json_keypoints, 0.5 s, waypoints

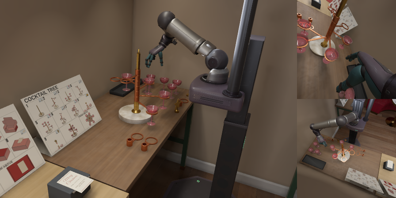R 510 -263 269, 0 1 -100, 60 80 1, 95, tips 15 -8 124, 24 102 126, 7 102 125, -10 41 66, -21 39 60. Base. Camera -151 1326 775, 37 -84 -41, -90 -42 6
{"arm": {"points": [509.2, -263.5, 389.5, 474.8, -308.5, 269.1, 544.3, -216.9, 269.9], "thumb": [14.8, -8.0, 124.3], "index": [24.1, 101.7, 125.7], "middle": [6.6, 102.3, 125.4], "ring": [-10.2, 40.7, 65.5], "little": [-21.1, 39.0, 59.6]}, "base": [0.0, 0.0, 0.000]}

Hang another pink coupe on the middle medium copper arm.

{"arm": {"points": [420.7, -380.3, 306.7, 383.2, -423.1, 186.4, 457.5, -335.5, 187.0], "thumb": [14.9, -8.7, 124.3], "middle": [6.5, 102.9, 125.2], "ring": [-10.2, 40.8, 65.4], "little": [-20.9, 38.9, 59.6]}, "base": [0.0, 0.1, 0.000]}
